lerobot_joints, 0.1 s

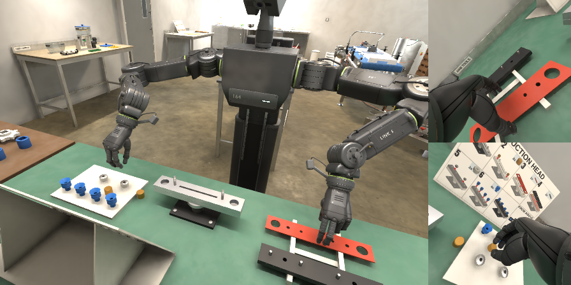R joints 63 66 -67 111 49 -68 55, 545 -302 110, 0 -1 -100, 99 -12 0, 9, tips 13 29 104, 20 51 105, 5 51 105, -8 34 54, -18 33 49. L joints 99 68 -123 115 43 -46 70, 507 298 50, 0 -1 -100, -100 0 0, 66, tips 13 0 104, 20 -79 105, 5 -79 105, -8 -34 56, -18 -33 50. Torso joints 705. Base. Camera 1001 157 537, -82 -29 -50, -36 93 5
{"right_j1.pos": 62.6, "right_j2.pos": 65.6, "right_j3.pos": -67.3, "right_j4.pos": 110.5, "right_j5.pos": 48.8, "right_j6.pos": -68.4, "right_j7.pos": 55.2, "right_grip.pos": 11, "right_thumb_x.pos": 12.8, "right_thumb_y.pos": 29.3, "right_thumb_z.pos": 103.8, "right_index_x.pos": 20.1, "right_index_y.pos": 50.8, "right_index_z.pos": 104.7, "right_middle_x.pos": 5.0, "right_middle_y.pos": 51.0, "right_middle_z.pos": 104.7, "right_ring_x.pos": -8.0, "right_ring_y.pos": 33.8, "right_ring_z.pos": 54.4, "right_little_x.pos": -17.6, "right_little_y.pos": 32.9, "right_little_z.pos": 48.6, "left_j1.pos": 98.6, "left_j2.pos": 68.4, "left_j3.pos": -123.1, "left_j4.pos": 115.1, "left_j5.pos": 43.4, "left_j6.pos": -45.6, "left_j7.pos": 70.2, "left_grip.pos": 82, "left_thumb_x.pos": 12.7, "left_thumb_y.pos": 0.1, "left_thumb_z.pos": 104.4, "left_index_x.pos": 19.8, "left_index_y.pos": -78.7, "left_index_z.pos": 105.4, "left_middle_x.pos": 5.2, "left_middle_y.pos": -78.7, "left_middle_z.pos": 105.3, "left_ring_x.pos": -8.4, "left_ring_y.pos": -33.8, "left_ring_z.pos": 55.8, "left_little_x.pos": -17.7, "left_little_y.pos": -32.9, "left_little_z.pos": 50.3, "t1.pos": 704.8, "forward.pos": 0.0, "left.pos": 0.0, "turn_left.pos": 0.0}

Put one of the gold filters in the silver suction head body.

{"right_j1.pos": 62.2, "right_j2.pos": 64.4, "right_j3.pos": -67.6, "right_j4.pos": 110.3, "right_j5.pos": 47.7, "right_j6.pos": -68.4, "right_j7.pos": 55.9, "right_grip.pos": 34, "right_thumb_x.pos": 12.8, "right_thumb_y.pos": 17.7, "right_thumb_z.pos": 104.1, "right_index_x.pos": 20.0, "right_index_y.pos": 60.6, "right_index_z.pos": 105.1, "right_middle_x.pos": 5.0, "right_middle_y.pos": 60.8, "right_middle_z.pos": 105.1, "right_ring_x.pos": -8.0, "right_ring_y.pos": 33.9, "right_ring_z.pos": 54.9, "right_little_x.pos": -17.6, "right_little_y.pos": 33.1, "right_little_z.pos": 50.5, "left_j1.pos": 98.6, "left_j2.pos": 68.4, "left_j3.pos": -123.1, "left_j4.pos": 115.0, "left_j5.pos": 43.5, "left_j6.pos": -45.5, "left_j7.pos": 70.1, "left_grip.pos": 82, "left_thumb_x.pos": 12.8, "left_thumb_y.pos": 0.3, "left_thumb_z.pos": 104.4, "left_index_x.pos": 19.8, "left_index_y.pos": -78.2, "left_index_z.pos": 105.4, "left_middle_x.pos": 5.2, "left_middle_y.pos": -79.3, "left_middle_z.pos": 105.3, "left_ring_x.pos": -8.6, "left_ring_y.pos": -34.2, "left_ring_z.pos": 55.2, "left_little_x.pos": -17.3, "left_little_y.pos": -32.8, "left_little_z.pos": 50.4, "t1.pos": 704.8, "forward.pos": 0.0, "left.pos": 0.0, "turn_left.pos": 0.0}
